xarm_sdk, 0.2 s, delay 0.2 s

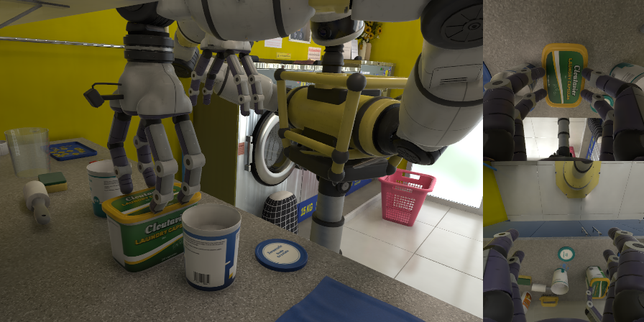R 467 0 262, 0 0 -100, -39 92 0, 202, tips 29 -117 235, 29 116 235, -29 116 235, -29 -116 235. L 735 339 141, 0 -1 -100, 40 -92 1, 82, tips 29 53 234, 29 -54 234, -29 -55 234, -29 57 234. Camera 818 938 382, -39 -87 -29, -92 39 4
right.set_servo_cartesian([467.0, -0.3, 261.8, -180.0, 0.0, -156.8])
right.set_gripper_position(850)
right.move_thumb(29.5, -116.6, 234.6)
right.move_index(29.5, 116.4, 234.7)
right.move_middle(-29.5, 116.4, 234.7)
right.move_ring(-29.5, -116.4, 234.7)
left.set_servo_cartesian([734.7, 338.9, 141.0, 179.6, -0.1, 23.6])
left.set_gripper_position(345)
left.move_thumb(29.5, 53.3, 233.7)
left.move_index(29.5, -54.2, 233.9)
left.move_middle(-29.5, -54.7, 234.0)
left.move_ring(-29.5, 57.2, 234.4)

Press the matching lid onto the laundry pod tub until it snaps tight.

right.set_servo_cartesian([467.3, 0.4, 261.7, -180.0, 0.0, -156.8])
left.set_servo_cartesian([734.6, 339.3, 121.7, 179.8, -0.2, 23.6])
left.set_gripper_position(281)
left.move_thumb(29.5, 49.4, 233.1)
left.move_index(29.5, -45.9, 233.0)
left.move_middle(-29.5, -46.0, 233.0)
left.move_ring(-29.5, 46.1, 233.2)
